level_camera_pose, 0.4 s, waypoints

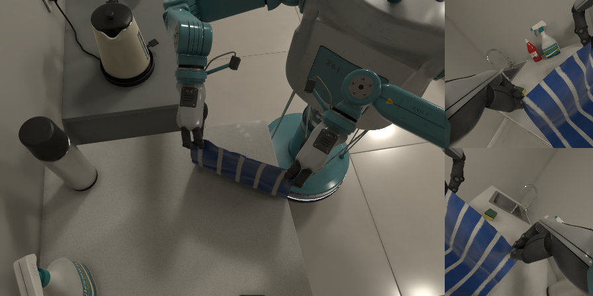R -36 667 329, 8 96 -27, -20 -25 -95, 0, tips 15 40 125, 21 48 125, 4 47 125. L 167 666 255, -24 96 -16, 46 26 85, 0, tips 12 -47 124, 22 -50 125, 3 -50 126. Camera 1749, 2 90 43, 100 -3 0
R491667332508596473480475405000t500500500i500500500m500500500 L542667314476596484546526585000t500500500i500500500m500500500

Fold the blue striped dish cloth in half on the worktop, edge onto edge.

R487680320509596474479476405000t506541476i496473484m502486492 L537680301476596485546525585000t509463478i495528484m502514491
